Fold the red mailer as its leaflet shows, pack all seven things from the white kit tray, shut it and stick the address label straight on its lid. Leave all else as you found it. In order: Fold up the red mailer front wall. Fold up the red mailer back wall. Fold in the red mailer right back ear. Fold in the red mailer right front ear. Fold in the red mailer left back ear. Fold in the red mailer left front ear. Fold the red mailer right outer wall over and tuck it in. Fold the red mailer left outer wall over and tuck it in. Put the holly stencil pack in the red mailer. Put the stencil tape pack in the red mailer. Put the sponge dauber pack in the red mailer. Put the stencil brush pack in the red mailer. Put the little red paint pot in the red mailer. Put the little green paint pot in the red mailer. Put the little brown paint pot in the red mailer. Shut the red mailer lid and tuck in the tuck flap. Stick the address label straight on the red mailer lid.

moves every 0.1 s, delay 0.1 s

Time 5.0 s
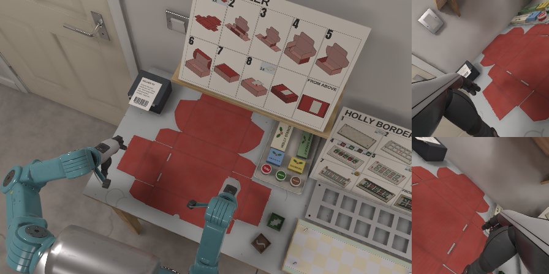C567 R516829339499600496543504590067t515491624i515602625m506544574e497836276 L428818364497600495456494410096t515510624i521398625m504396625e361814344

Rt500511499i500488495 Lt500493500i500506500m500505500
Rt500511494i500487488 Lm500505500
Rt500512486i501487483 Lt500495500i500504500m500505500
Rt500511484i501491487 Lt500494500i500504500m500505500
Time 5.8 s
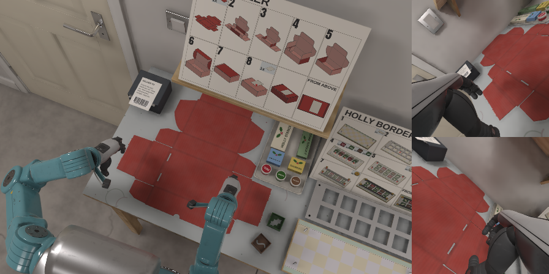C567 R516829339499600496543504590031t516515608i516578608m506544574e497836276 L428818364497600495456494410072t515496624i521410625m504409625e361814344

Rt500504499i500496498m500499499 Lt500495500i500505500m500505500
Rt500499499i500501500m500500501 Lt500495500i500505500m500505500
Lt500495500i500505500m500505500
Lt500495500i500505500m500505500
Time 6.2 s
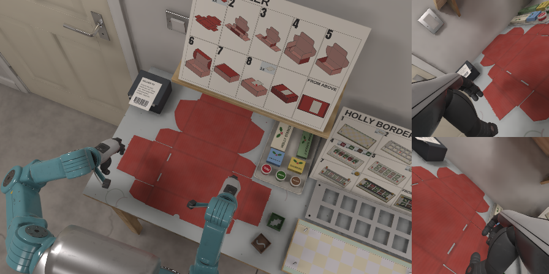C567 R516829339499600496543504590026t516518607i516575607m506543574e497836276 L428818364497600495456494410059t515490624i521416625m504415625e361814344

Lt500496500i500505500m500505500
Lt500496500i500505500m500505500
R500499500 L500499500t500496500i500505500m500505500
R500494500e504495499 L500494500t500496500i500505500m500505500e499494499
